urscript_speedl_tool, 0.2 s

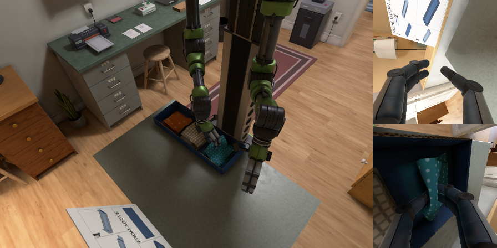R 81 908 619, 43 77 -47, 52 -64 -57, 1, tips 0 -10 147, 12 8 147, -12 9 148. L 152 691 303, -37 42 -83, 17 91 38, 22, tips 0 20 146, 12 -19 147, -12 -19 147. Base. Camera 950, -5 77 64, 100 7 0

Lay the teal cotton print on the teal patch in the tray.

speedl(in_tool([0.001, -0.007, 0.005, 0.12, -0.02, 0.00]), a=5) # right
rq_move(255) # right
set_thumb([0.000, 0.000, 0.000]) # right
set_index([0.000, 0.000, 0.000]) # right
set_middle([0.000, 0.000, 0.000]) # right
speedl(in_tool([0.000, 0.000, 0.000, 0.00, 0.00, 0.00]), a=5) # left
rq_move(209) # left
set_thumb([0.000, 0.000, 0.000]) # left
set_index([0.000, 0.000, 0.000]) # left
set_middle([0.000, 0.000, 0.000]) # left
set_base([0.000, 0.000, 0.00])
